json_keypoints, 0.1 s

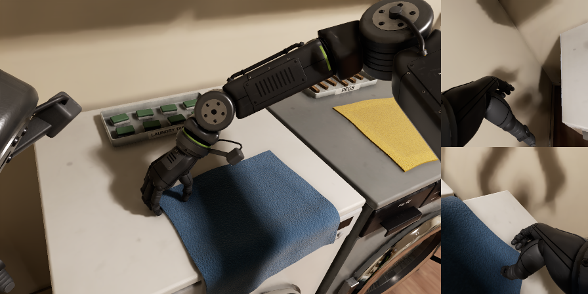R 507 -309 14, 0 -1 -100, 64 77 -1, 43, tips 12 11 105, 18 68 106, 3 65 105, -10 66 102, -23 68 92. L 568 -20 232, 0 0 -100, -100 0 0, 81, tips 13 10 103, 18 -89 104, 3 -90 105, -11 -90 102, -24 -88 86. Camera 332 55 485, 19 -75 -63, -95 -30 7
{"right": {"points": [507.8, -307.7, 134.1, 487.3, -333.1, 14.4, 527.7, -284.5, 13.8], "thumb": [12.3, 10.9, 104.7], "index": [17.6, 67.9, 105.7], "middle": [3.4, 65.4, 105.4], "ring": [-10.4, 66.3, 102.3], "little": [-22.7, 67.7, 91.7]}, "left": {"points": [567.9, -20.0, 351.7, 517.4, -19.9, 231.8, 618.0, -19.8, 231.7], "thumb": [12.7, 10.3, 103.3], "index": [17.7, -89.0, 104.3], "middle": [3.3, -89.5, 105.2], "ring": [-10.5, -90.1, 102.1], "little": [-23.6, -87.9, 85.7]}}

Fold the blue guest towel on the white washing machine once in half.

{"right": {"points": [504.3, -311.6, 131.0, 486.8, -333.0, 11.1, 521.9, -290.8, 11.0], "thumb": [12.3, 14.9, 104.7], "index": [17.6, 62.3, 105.8], "middle": [3.4, 60.4, 105.4], "ring": [-10.4, 61.2, 102.3], "little": [-22.7, 62.7, 91.7]}, "left": {"points": [568.4, -20.2, 351.5, 518.0, -20.2, 231.6, 618.6, -20.0, 231.5]}}
